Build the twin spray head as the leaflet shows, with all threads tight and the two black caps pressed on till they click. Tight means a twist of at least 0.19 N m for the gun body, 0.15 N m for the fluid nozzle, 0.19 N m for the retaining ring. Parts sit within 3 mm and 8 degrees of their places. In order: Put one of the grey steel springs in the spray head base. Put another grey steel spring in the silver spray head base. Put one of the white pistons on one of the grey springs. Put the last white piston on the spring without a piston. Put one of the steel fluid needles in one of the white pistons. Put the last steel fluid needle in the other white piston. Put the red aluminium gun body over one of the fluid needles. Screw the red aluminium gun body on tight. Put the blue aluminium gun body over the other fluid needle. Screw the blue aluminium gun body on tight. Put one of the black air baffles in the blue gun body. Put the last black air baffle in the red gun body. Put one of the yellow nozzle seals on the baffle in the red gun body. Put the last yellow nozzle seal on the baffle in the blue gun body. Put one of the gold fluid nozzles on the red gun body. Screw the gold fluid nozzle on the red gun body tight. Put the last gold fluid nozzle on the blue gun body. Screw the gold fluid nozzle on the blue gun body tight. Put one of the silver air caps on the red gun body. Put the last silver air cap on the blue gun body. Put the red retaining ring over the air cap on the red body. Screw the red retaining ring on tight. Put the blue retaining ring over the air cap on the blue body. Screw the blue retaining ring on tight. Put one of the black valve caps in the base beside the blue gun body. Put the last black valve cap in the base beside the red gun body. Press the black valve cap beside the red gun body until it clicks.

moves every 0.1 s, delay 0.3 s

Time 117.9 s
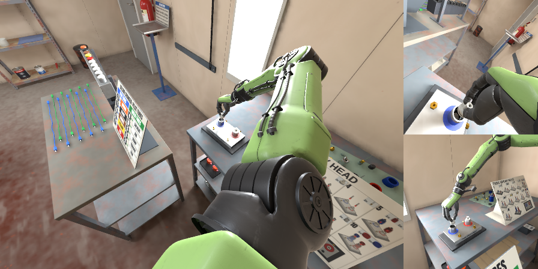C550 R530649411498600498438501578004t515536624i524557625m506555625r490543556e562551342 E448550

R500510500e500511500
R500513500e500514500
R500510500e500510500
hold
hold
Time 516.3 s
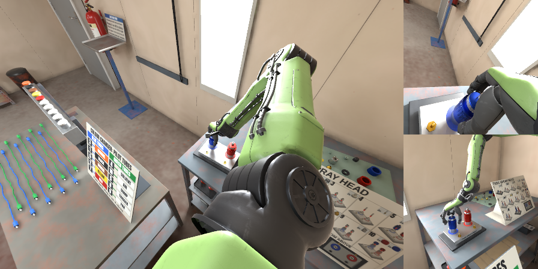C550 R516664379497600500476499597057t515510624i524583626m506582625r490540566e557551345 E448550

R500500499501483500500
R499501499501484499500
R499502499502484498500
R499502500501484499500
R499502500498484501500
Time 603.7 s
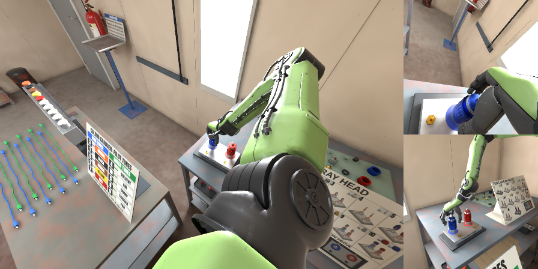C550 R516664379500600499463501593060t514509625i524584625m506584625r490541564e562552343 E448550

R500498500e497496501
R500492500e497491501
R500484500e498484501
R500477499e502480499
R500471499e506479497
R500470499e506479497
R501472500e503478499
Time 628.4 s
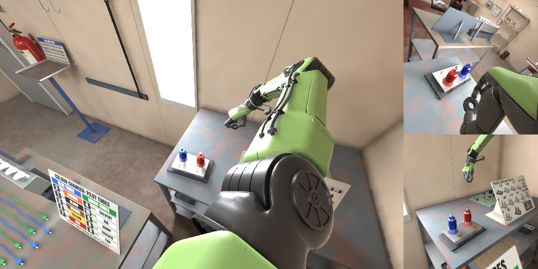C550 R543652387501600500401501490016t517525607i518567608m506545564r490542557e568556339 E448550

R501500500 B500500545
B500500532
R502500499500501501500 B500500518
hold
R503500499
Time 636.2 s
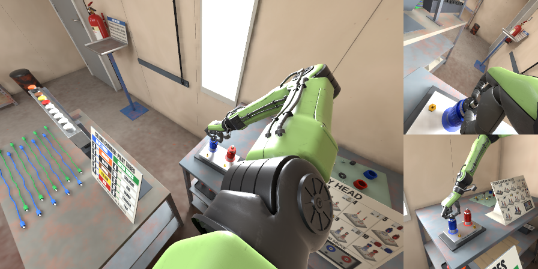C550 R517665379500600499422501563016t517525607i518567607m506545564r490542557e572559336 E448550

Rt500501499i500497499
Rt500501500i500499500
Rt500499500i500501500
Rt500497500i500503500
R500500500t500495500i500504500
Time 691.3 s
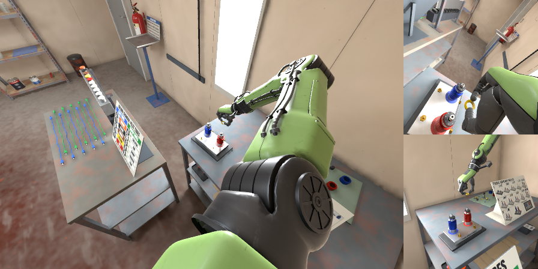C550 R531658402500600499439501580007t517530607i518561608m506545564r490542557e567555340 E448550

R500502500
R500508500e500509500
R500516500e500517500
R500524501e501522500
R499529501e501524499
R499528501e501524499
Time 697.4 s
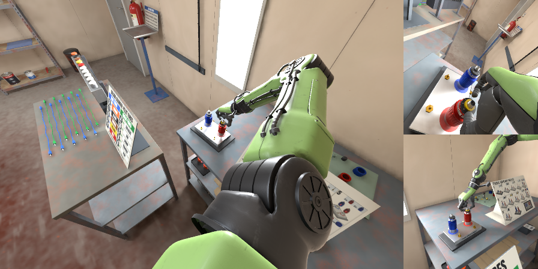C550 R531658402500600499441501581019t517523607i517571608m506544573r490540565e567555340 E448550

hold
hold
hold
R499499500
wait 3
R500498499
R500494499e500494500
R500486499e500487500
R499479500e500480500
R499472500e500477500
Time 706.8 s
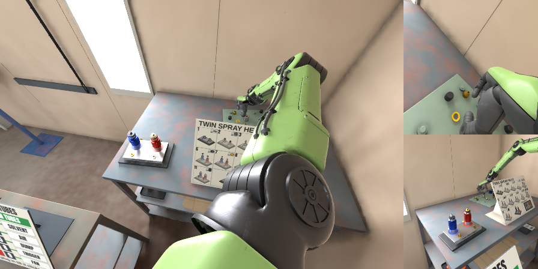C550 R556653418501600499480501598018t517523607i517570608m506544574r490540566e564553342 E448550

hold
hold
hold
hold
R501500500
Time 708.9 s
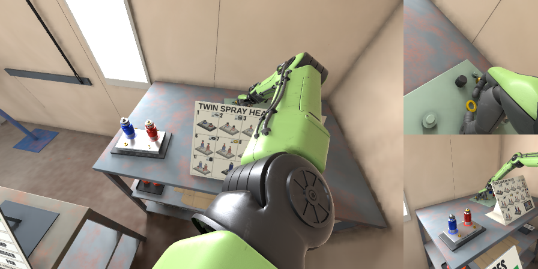C550 R556652419500600500479500598018t517523606i517569607m506544574r490540566e564555342 E448550

hold
Rt500505500i500496501
hold
Ri500496501
Ri501495500
Rt500502500
Ri500495500
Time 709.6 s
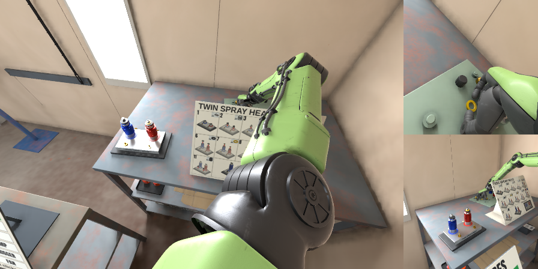C550 R556652419500600500479500598013t517527607i517567607m506544574r490540566e564555342 E448550

Rt500503500i500496501
Rt500499500i500500501
Rt500502499i500498499m500500499r500500499
Rt501503498m500500497r500500497
Rt501505498i501496498
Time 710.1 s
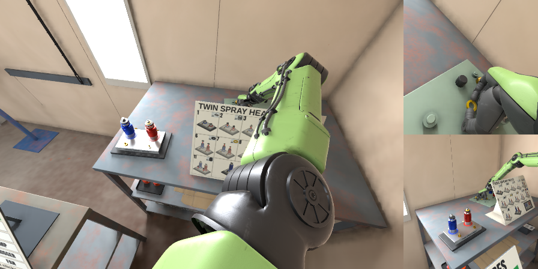C550 R556652419500600500479500598008t517529607i518561608m506544574r490540566e564555342 E448550

Rm500500497r500500497
Rt500503499m500500497r500500497
R500499500m500500497
R500495500m500500497r500500497e500494500
R500491500e500490500
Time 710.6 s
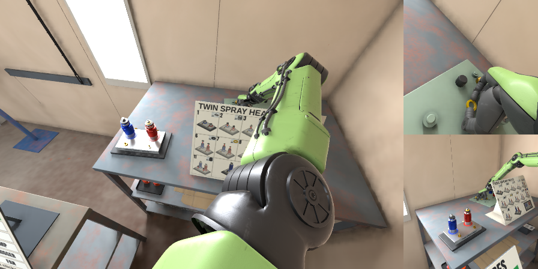C550 R556652419500600499479500598007t518530606i518562607m506544571r490540563e564555342 E448550

R500491499t500503498m500500497r500501498e500491500
hold
hold
Rm500501499r500501499
hold
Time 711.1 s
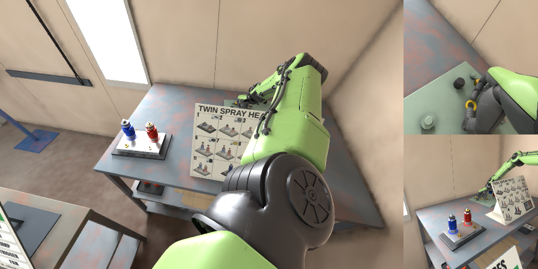C550 R556652419500600499479501598007t518530607i518562607m506544567r490541559e564555342 E448550

hold
R499498500
R499496500e499496500
R500491500e499491500
R500485499e500485500
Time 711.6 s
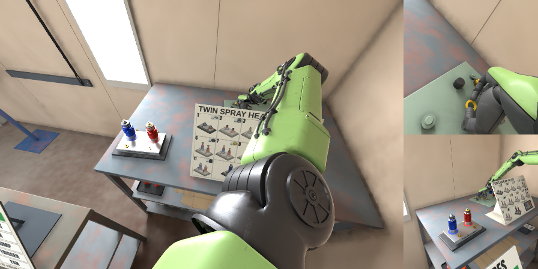C550 R556652419500600499479501598007t518530607i518562608m506545565r490542557e564555341 E448550

R500480499e500480500
R500476499e500478500
R500472499e500477500
R500471499e500476500
R500473498e500477500
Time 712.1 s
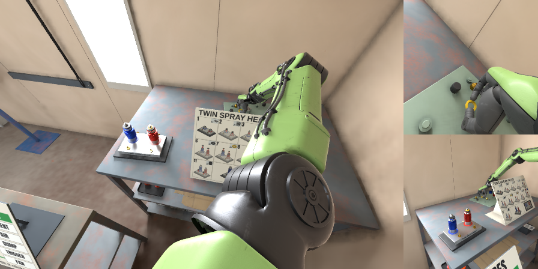C550 R556652419500600499479501598007t518530607i518562608m506545565r490542557e564555342 E448550

R499473498e500477500
R499474497e500477500
R499474497e500477500
R500475497e500477500
R500473498e499477500
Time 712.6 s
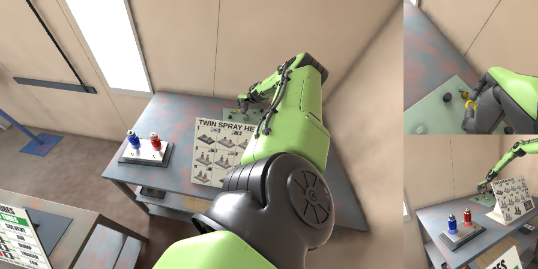C550 R556651419499600499478501598007t518531607i518562608m506545565r490542557e564554341 E448550

R500473498e499477500
R499474498e499477500
R499475497e500477500
R500474497e500477500
R500473497e500477500
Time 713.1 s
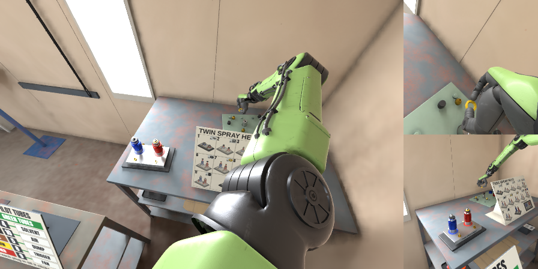C550 R556651420499600499478501598007t518531607i518562608m506545565r490542557e564555341 E448550

R500473498e500477500
R500475497e499477500
R500474497e499477500
R499474497e499477500
R499475498e499477500
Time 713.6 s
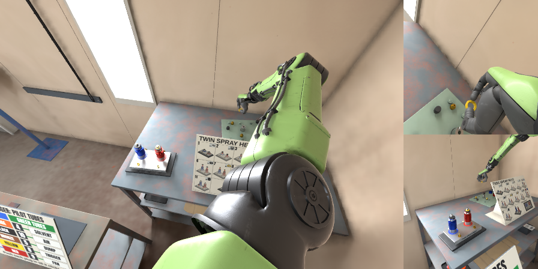C550 R556651420499600499478501598007t518531607i518562608m506545565r490542557e564555341 E448550

R499479498e499477500
R500484498e499481500
R500490499e499489500
R500496500e500496500
hold
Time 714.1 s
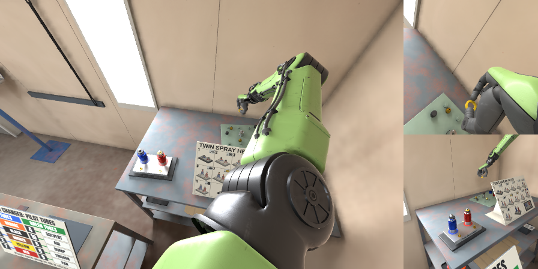C550 R556652419499600499479501598007t518531607i518562608m506545565r490542557e564555342 E448550

hold
B500500503
B500500512
B500500526
R498499500 B500500540
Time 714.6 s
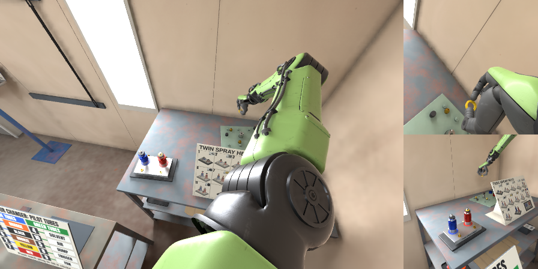C550 R556652419500600499479501598007t518531607i518562608m506545565r490542557e564555341 E448550

B500500552
R496500500 B500500562
R497499500 B500500570
B500500575
B500500578
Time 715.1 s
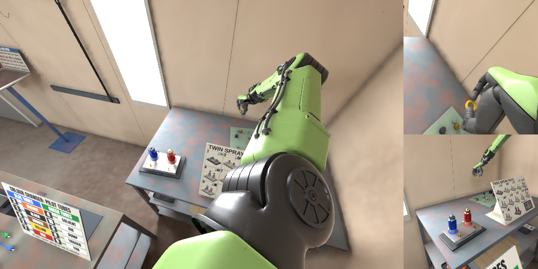C550 R556652419499600499479500598007t518531607i518562608m506545565r490542557e564555341 E448550

R499500499 B500500580
B500500578
B500500573
Rt499503498 B500500565
R501499499 B500500556
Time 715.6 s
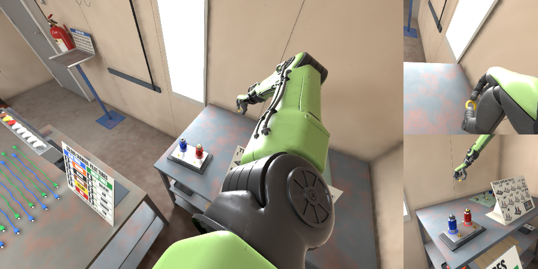C550 R555652419500600499479501598007t518531607i518562608m506545565r490542557e564555342 E448550

R502499499 B500500545
B500500532
R502499499 B500500518
hold
R503500499
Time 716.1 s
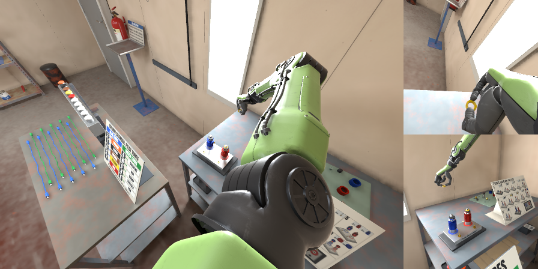C550 R556652419500600499479501598007t517531607i518562608m506545565r490542557e562555342 E448550

hold
hold
hold
hold
R496501497499499500500
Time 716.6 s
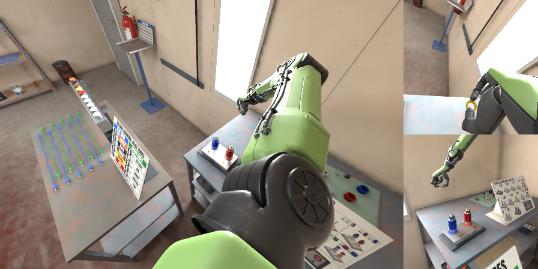C550 R556653419500600499479501598007t517531607i518562608m506545565r490542557e564555342 E448550

R492503494499497501500
R486504491498495501500
R482504489498493502500
R477505486497491503500
R475505483497491503500
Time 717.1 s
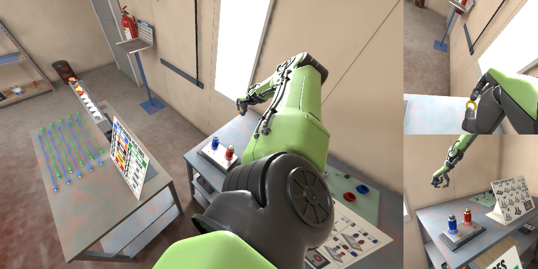C550 R555653418499600498477501597007t517531607i518562608m506545565r490542557e564555341 E448550

R473504482496490503500
R473503482497490503500
R472502483497489504500
R472501482497489504500
R472500482498489504500
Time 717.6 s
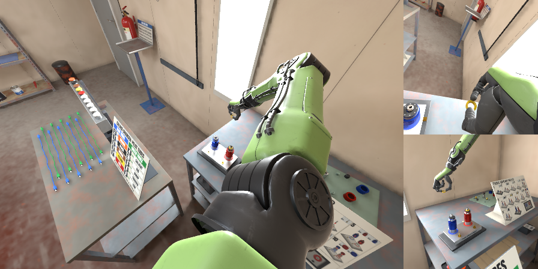C550 R543656410496600493463505593007t517531607i518562608m506545565r490542557e565554341 E448550

R473499481498490504500
R477499482498491503500
R480498485499492503500
R485498489500493503500
R489498493499495502500
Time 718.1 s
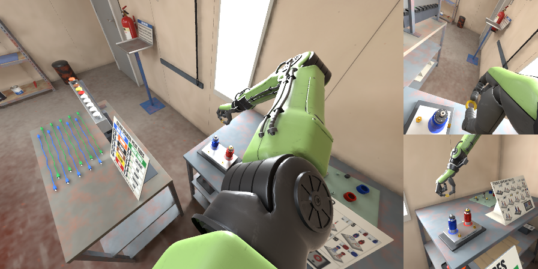C550 R528656400491599487445506584007t517531607i518562608m506545565r490542557e565554341 E448550

R494498497
hold
hold
hold
R501500499
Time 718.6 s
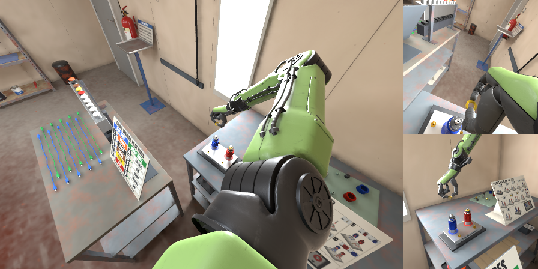C550 R521655395489598485437505577007t517531607i518562608m506545565r490542557e565553341 E448550

R500504499e501505499
R500511500e501512499
R500520500e501519500
R500526501e501524499
R499530501e501525499
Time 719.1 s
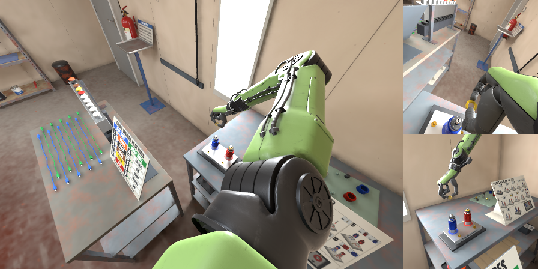C550 R521655395489598485437505577007t517531607i518562608m506545565r490542557e565554341 E448550

R499528501e501524499
R499526501e501524500
R499526502e501523500
R499524502e500523500
R499518502e500521500
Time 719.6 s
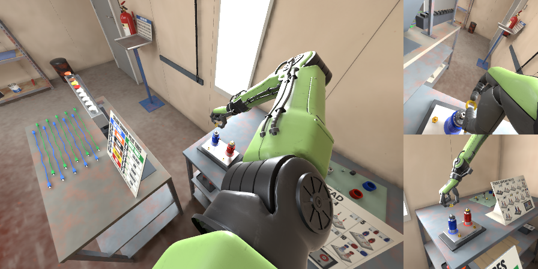C550 R521656395490598485437505578007t517531607i518562608m506545565r490542557e566554341 E448550

hold
hold
hold
hold
hold
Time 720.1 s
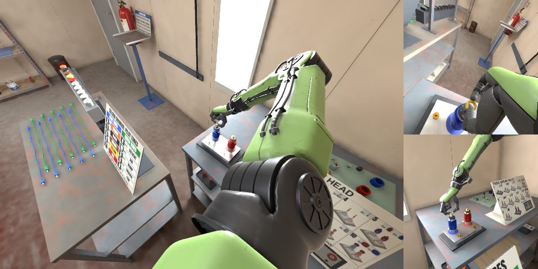C550 R521656395489598485437505577007t517531607i518562608m506545565r490542557e565554341 E448550

R500501499
R501502499
hold
hold
hold
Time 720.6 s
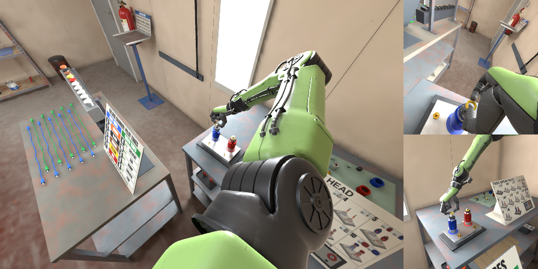C550 R521656395489598485437505577007t517531607i518562608m506545565r490542557e565554341 E448550

hold
R500502500
R500505500
R500505500
hold
hold
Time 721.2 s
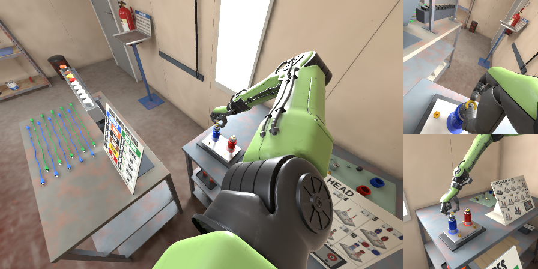C550 R522656395489598485437505577007t517531607i518562608m506545565r490542557e566553341 E448550

hold
R499499500
R499499500500501500500
hold
R499500500
hold
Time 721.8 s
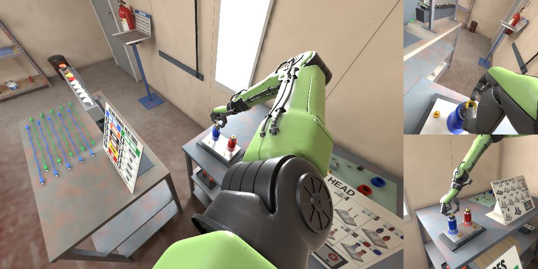C550 R521656395489598485437505577007t517531607i518562608m506545565r490542557e566554341 E448550

Ri500496499
hold
R500504499e501504499
R500509499e501509499
R500511500e501511499
hold
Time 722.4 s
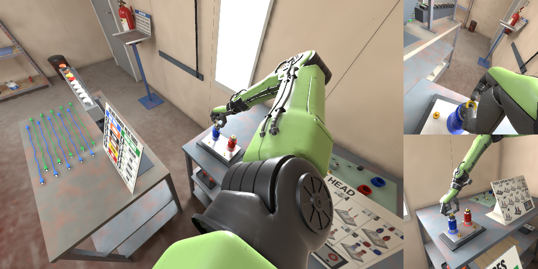C550 R521656395489598485438505578007t517531607i518562608m506545565r490542557e565553341 E448550

hold
hold
hold
hold
R500500500
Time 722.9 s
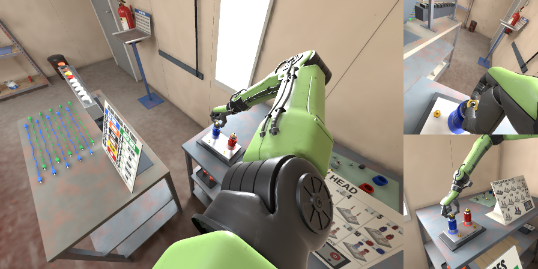C550 R521655396489598485437505578007t517531606i518561607m506545565r490542557e565554341 E448550

R500497501
R500497501
R500498500
hold
hold
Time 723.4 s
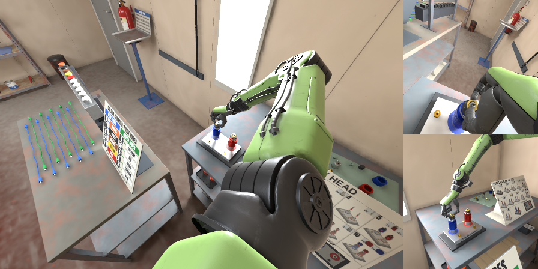C550 R521656395489598485438505578007t517531607i518561608m506545565r490542557e565554341 E448550

hold
R500500501
R501500501500501500500
hold
R500499500
hold
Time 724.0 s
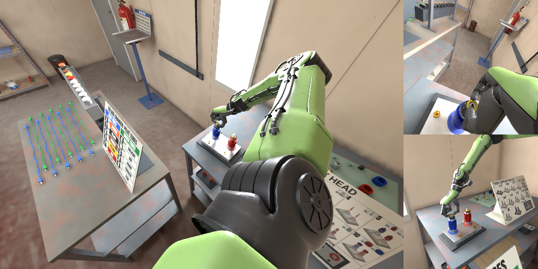C550 R521656395489598485438505578007t517531607i518561608m506545565r490542557e565554341 E448550

hold
R500501500
R500504500
R500506500
hold
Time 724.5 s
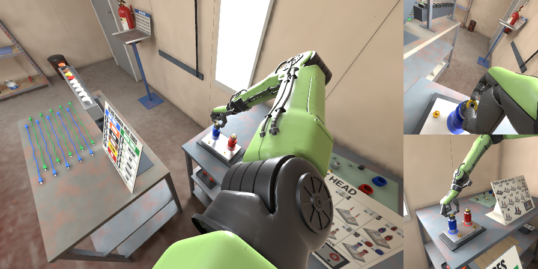C550 R521656395489598485438505578007t517531607i518561608m506545565r490542557e565554341 E448550

hold
hold
hold
hold
Rt500501499i500499499
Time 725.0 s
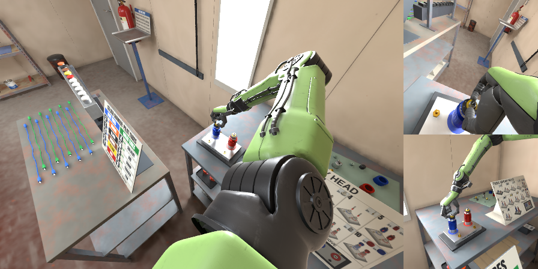C550 R521656395489598485438505578007t517531607i518561608m506545565r490542557e565554341 E448550

Rt500499500i500501500
Rt500498500i500502500
Rt500496500i500503500
Rt499495500i499504500
Rt500494500i499508500m500499504r500499503
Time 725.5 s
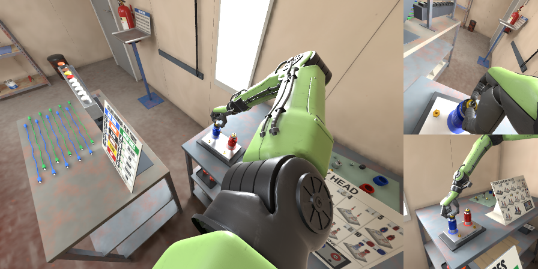C550 R521656395489598485438505578007t517531607i518561608m506545565r490542557e565554341 E448550

Rt500496500m500500506r500499505
Rm500500506r500498506
Rm500500505r500499505
Rm500499504
Rr500500502
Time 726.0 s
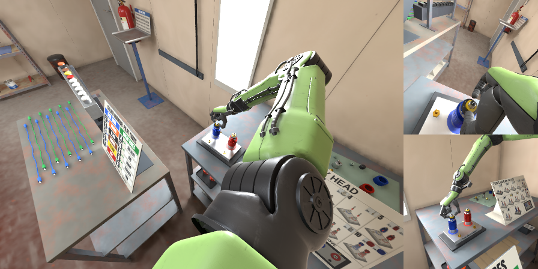C550 R521656395489598485438505578018t517523607i517570608m506544568r490541560e565554341 E448550

hold
hold
R500498500
R500494500e501494500
R500486500e501487500
R500478499e500481500
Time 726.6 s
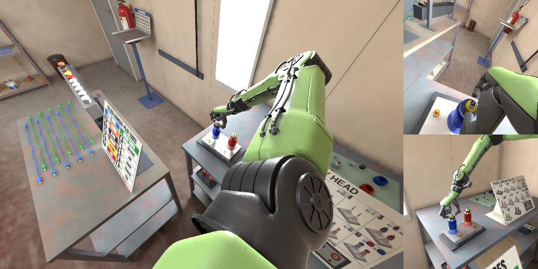C550 R521656395489598485438505578019t517523607i517571608m506543574r490540566e565554341 E448550

R500472499e500476500
R500470499e500476500
R500471499e500476500
R500473498e500477500
R501475497e501477500
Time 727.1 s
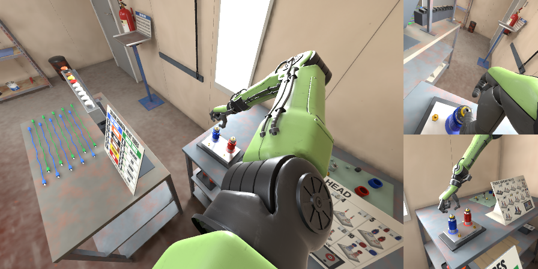C550 R521655396488598484438505578019t517523607i517571608m506543574r490540566e565555341 E448550

R501474497e501477500
R501474497e501477500
R501477498e501478500
R501484498e501482499
hold
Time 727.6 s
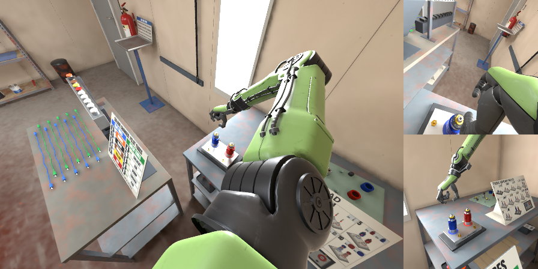C550 R521655396488598484438505578019t517523607i517571608m506543574r490540566e565555341 E448550

hold
hold
hold
R499499500
hold
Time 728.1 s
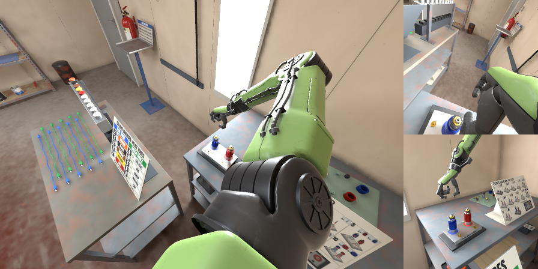C550 R522656395489598485438505579019t517523607i517571608m506543574r490540566e566554341 E448550

Rt500497505i500504507m499500506
Rt501488513i501516515m499503523
Rt501476516i503527515m499526543
Rt499472511i504525509m500557543
Rt500477503i506517502m501558525
Rt498489499m502534505
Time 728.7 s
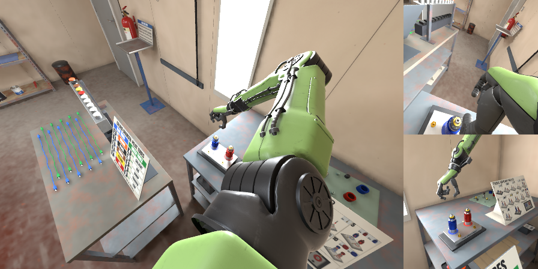C550 R521656395489598485438505578026t517519613i517578617m506543583r490540566e565554341 E448550

Rt498496499m501513499
hold
Rm500503500
hold
B500500495
